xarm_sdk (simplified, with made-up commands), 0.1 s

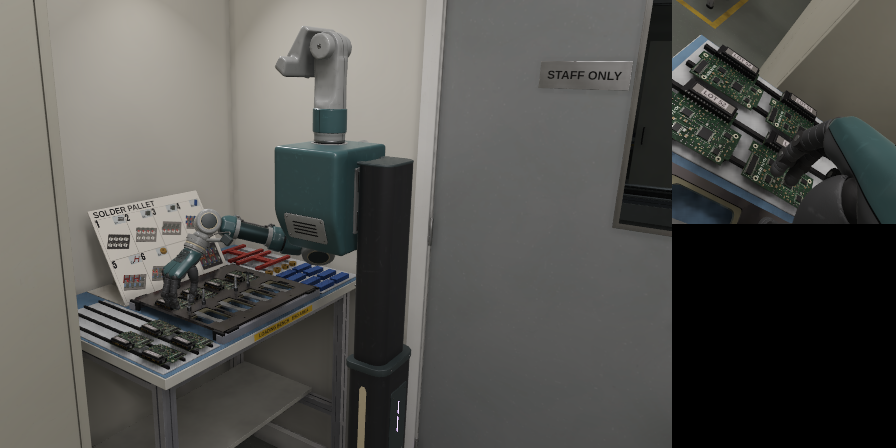R 470 71 73, 0 0 -100, 7 100 0, 35, tips 15 22 124, 24 71 126, 7 72 125, -10 40 66, -22 40 59. Base. Camera -653 1017 669, 54 -80 -26, -83 -56 2
arm.set_servo_cartesian([469.7, 71.2, 72.7, -180.0, -0.2, 176.2])
arm.set_gripper_position(310)
arm.move_thumb(15.1, 21.6, 124.4)
arm.move_index(24.1, 71.4, 125.8)
arm.move_middle(6.6, 71.7, 125.4)
arm.move_ring(-9.8, 40.5, 65.6)
arm.move_little(-21.6, 39.6, 59.1)
base.move(0.0, 0.0, 0.0)

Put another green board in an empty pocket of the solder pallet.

arm.set_servo_cartesian([483.8, 120.3, 63.8, -180.0, 0.0, 177.1])
arm.set_gripper_position(311)
arm.move_thumb(15.0, 21.7, 124.4)
arm.move_index(24.1, 71.5, 125.8)
arm.move_middle(6.6, 71.4, 125.3)
arm.move_ring(-9.9, 40.5, 65.5)
arm.move_little(-21.4, 39.5, 58.9)
base.move(0.1, 0.0, 0.0)
